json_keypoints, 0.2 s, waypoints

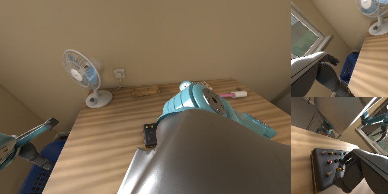R 102 -439 59, 2 5 -100, 36 93 6, 2, tips 18 34 106, 19 58 108, 7 45 63. L 471 -43 225, 0 0 -100, -100 0 0, 96, tips 15 12 123, 21 -106 124, 4 -106 125. Base. Head -68 42. Camera 123 -78 562, 28 -69 -67, -93 -38 0
{"right": {"points": [100.2, -445.2, 179.2, 98.4, -449.2, 58.7, 106.4, -428.2, 60.0], "thumb": [17.9, 34.0, 105.8], "index": [19.0, 58.1, 107.9], "middle": [6.8, 44.9, 62.9]}, "left": {"points": [471.2, -42.9, 345.3, 412.9, -42.9, 225.5, 528.9, -42.8, 225.2], "thumb": [15.2, 12.0, 123.1], "index": [21.2, -105.6, 124.2], "middle": [4.1, -106.2, 125.3]}, "base": [0.0, 0.0, 0.000], "head": [-1.182, 0.730]}

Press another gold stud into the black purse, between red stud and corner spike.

{"right": {"points": [100.1, -445.2, 178.2, 98.8, -448.0, 57.8, 105.9, -429.4, 59.0], "thumb": [17.9, 38.2, 103.5], "index": [19.8, 52.5, 105.3], "middle": [6.8, 45.0, 62.9]}, "left": {"points": [471.3, -42.7, 345.3, 412.7, -42.7, 225.6, 528.7, -42.6, 225.0]}, "head": [-1.180, 0.731]}
